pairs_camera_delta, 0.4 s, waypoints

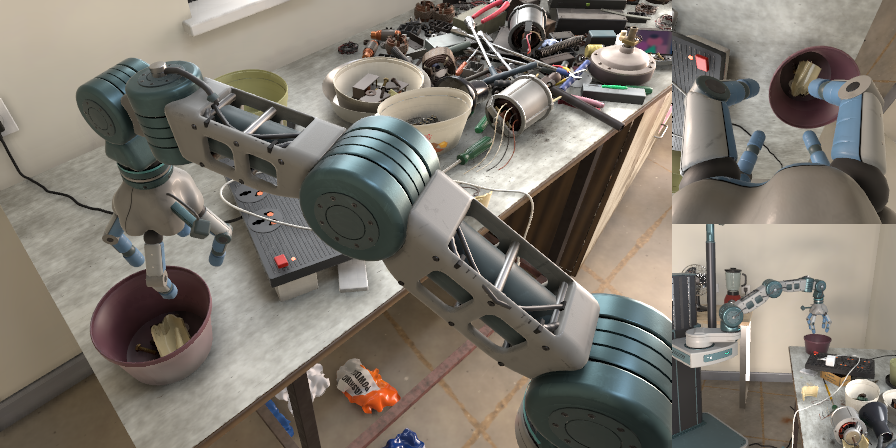R -228 46 738, -2 67 74, -100 0 -4, 91, tips 0 -55 158, 55 0 157, 0 55 158, -54 0 157. Camera 721, -6 -71 -70

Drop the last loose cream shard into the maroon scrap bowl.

position x=+93 y=-36 z=+25 rotation rx=-2.8 ry=+3.5 rz=-2.2 grip=-7 thumb thumb_x=+0 thumb_y=+4 thumb_z=+0 index index_x=-4 index_y=+0 index_z=+0 middle middle_x=+0 middle_y=-4 middle_z=+0 ring ring_x=+4 ring_y=+0 ring_z=+0
